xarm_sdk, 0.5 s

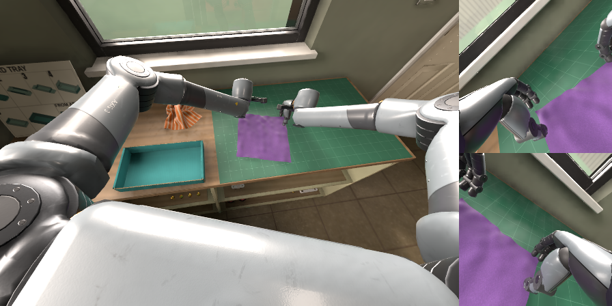R 698 -167 837, -5 -1 -100, 100 8 -5, 46, tips 17 16 124, 26 78 125, 6 78 124, -15 78 121. L 694 40 858, -3 0 -100, -100 -8 3, 45, tips 17 -16 123, 26 -78 125, 6 -78 124, -15 -78 121. Base. Head 10 60. Camera 116 12 1427, 49 9 -87, 17 -98 0
right.set_servo_cartesian([698.5, -166.9, 837.2, -177.0, 0.3, 94.4])
right.set_gripper_position(406)
right.move_thumb(16.7, 15.6, 123.6)
right.move_index(26.4, 78.1, 125.0)
right.move_middle(5.6, 77.8, 124.4)
right.move_ring(-15.4, 77.9, 120.9)
left.set_servo_cartesian([693.9, 39.9, 858.5, 178.2, 0.1, -85.4])
left.set_gripper_position(400)
left.move_thumb(16.8, -16.1, 123.5)
left.move_index(26.4, -77.9, 124.9)
left.move_middle(5.6, -77.7, 124.2)
left.move_ring(-15.4, -78.1, 120.8)
base.move(0.0, 0.0, 0.0)
head.move(10.0, 60.1)

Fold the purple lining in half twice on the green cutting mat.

right.set_servo_cartesian([703.3, -167.1, 845.5, -178.1, 0.2, 94.4])
right.set_gripper_position(407)
right.move_thumb(16.8, 15.9, 123.6)
right.move_index(26.5, 78.1, 125.0)
right.move_middle(5.6, 78.4, 124.4)
right.move_ring(-14.9, 78.1, 120.9)
left.set_servo_cartesian([693.6, 39.6, 851.8, 178.3, 0.1, -85.4])
left.set_gripper_position(403)
left.move_thumb(16.9, -15.9, 123.5)
left.move_index(25.9, -78.3, 124.9)
left.move_ring(-15.0, -78.5, 120.8)
base.move(0.1, 0.0, 0.0)
head.move(9.9, 60.0)
